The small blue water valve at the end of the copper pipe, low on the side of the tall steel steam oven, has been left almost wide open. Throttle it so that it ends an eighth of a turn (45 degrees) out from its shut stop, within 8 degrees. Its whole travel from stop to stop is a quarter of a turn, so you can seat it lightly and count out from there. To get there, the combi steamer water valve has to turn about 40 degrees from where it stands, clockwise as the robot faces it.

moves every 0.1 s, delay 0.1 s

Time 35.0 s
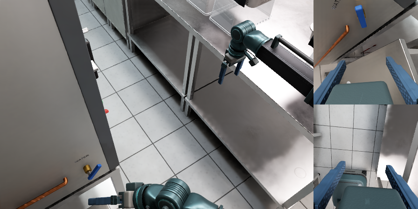C554 R574716442500600500584500555080e588653421 L461693308424564516565572524080e529653285

hold
hold
hold
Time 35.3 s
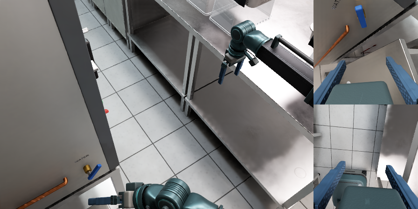C554 R574716442500600500584500555080e588653421 L461693308424564516565572524080e529653285

done
